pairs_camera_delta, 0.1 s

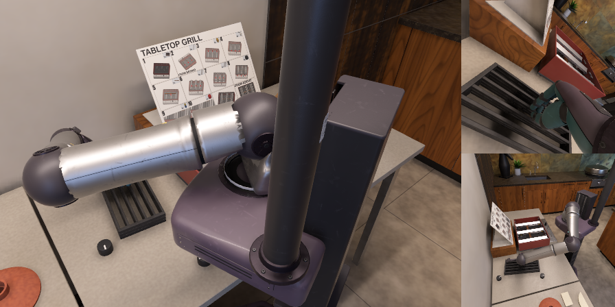R -326 87 1099, 2 77 64, 87 -32 36, 1, tips 15 37 124, 24 52 126, 6 53 126, -9 40 66, -21 39 59. Base. Camera 833, 1 -77 -64

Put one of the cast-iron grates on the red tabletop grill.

grip=+38 thumb thumb_x=+0 thumb_y=-24 thumb_z=+0 index index_x=+1 index_y=+26 index_z=+0 middle middle_x=+0 middle_y=+23 middle_z=+0 ring ring_x=+0 ring_y=+0 ring_z=+0 little little_x=+0 little_y=+0 little_z=+0
